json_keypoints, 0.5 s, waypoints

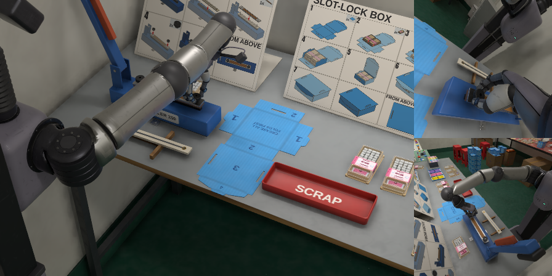R 543 -172 98, 0 0 -100, -90 43 0, 17, tips 12 25 104, 20 54 105, 6 56 105, -8 36 47. Camera -685 -938 1239, 64 39 -67, 49 -87 -3
{"arm": {"points": [542.5, -172.1, 218.0, 559.6, -180.0, 98.0, 525.7, -164.0, 98.0], "thumb": [11.9, 25.1, 104.0], "index": [19.8, 54.4, 104.7], "middle": [5.7, 56.0, 105.2], "ring": [-8.1, 35.7, 46.8]}}

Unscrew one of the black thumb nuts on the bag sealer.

{"arm": {"points": [542.4, -168.9, 220.2, 564.5, -179.1, 100.2, 520.5, -158.4, 100.2], "thumb": [12.6, 17.6, 104.1], "index": [20.1, 61.6, 105.0], "middle": [5.4, 62.6, 105.1], "ring": [-8.1, 35.3, 47.2]}}
